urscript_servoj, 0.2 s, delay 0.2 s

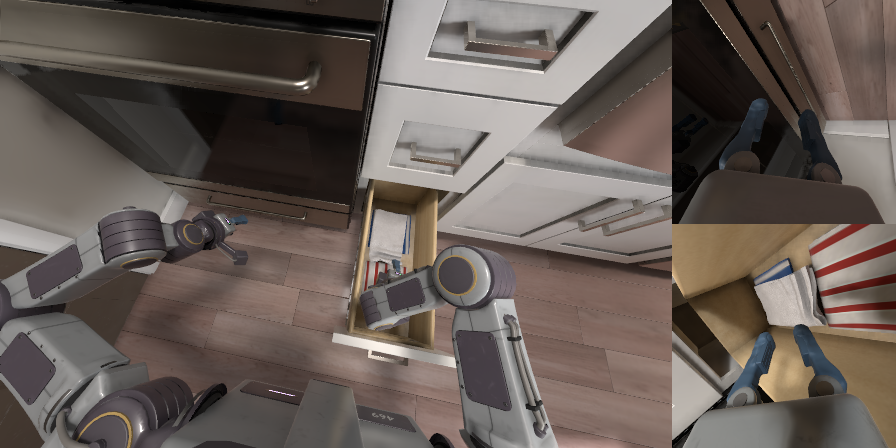R joints 98 -7 35 118 71 50 -36, 364 -139 294, 70 -12 -70, -69 13 -71, 22. L joints 87 76 105 134 83 17 11, 364 298 448, 50 0 -87, -61 71 -36, 35. Torso joints 37. Base. Camera 215 10 974, 36 7 -93, 18 -98 0
servoj([1.7078, -0.1209, 0.6051, 2.0553, 1.2382, 0.8781, -0.6354]) # right
rq_move(177) # right
servoj([1.5137, 1.3228, 1.8378, 2.3442, 1.4472, 0.3038, 0.1979]) # left
rq_move(130) # left
set_torso([0.037])
set_base([0.000, 0.000, 0.0000])

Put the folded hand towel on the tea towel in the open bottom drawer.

servoj([2.2170, -0.1576, 0.7193, 2.3953, 1.2779, 0.6496, -0.4500]) # right
servoj([1.5147, 1.3214, 1.8385, 2.3456, 1.4492, 0.3035, 0.2009]) # left
